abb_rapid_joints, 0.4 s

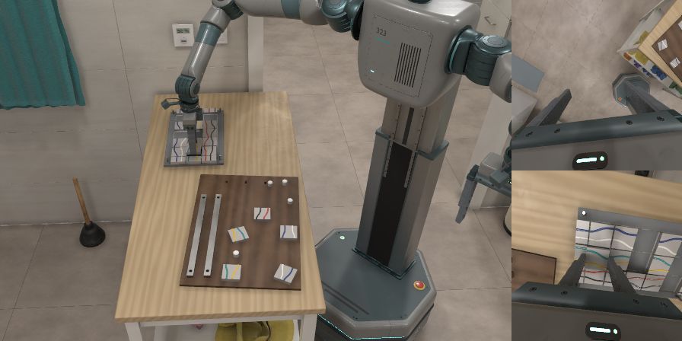R joints 50 81 -89 94 -100 52 -119, 414 -613 56, 0 0 -100, -70 -71 0, 54. L joints 86 67 -61 100 93 -115 33, 539 487 477, 0 0 -100, 0 -100 0, 128. Torso joints 895. Base. Camera 1397 626 1262, -56 -52 -65, -68 73 0
T_ROB_R: MoveAbsJ [50.3,80.5,-89.0,93.5,-100.4,52.3,-118.9], vmax, fine, tool0;
T_ROB_R: g_MoveTo 54.3;
T_ROB_L: MoveAbsJ [85.8,67.4,-60.8,99.8,92.9,-115.1,32.6], vmax, fine, tool0;
T_ROB_L: g_MoveTo 128.0;
Set_torso [895.5];
Set_base [0.0,0.0,0.0];

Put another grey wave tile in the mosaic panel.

T_ROB_R: MoveAbsJ [50.0,80.1,-89.2,93.0,-100.5,51.9,-119.4], vmax, fine, tool0;
T_ROB_R: g_MoveTo 46.3;
Set_base [0.0,-0.1,0.0];
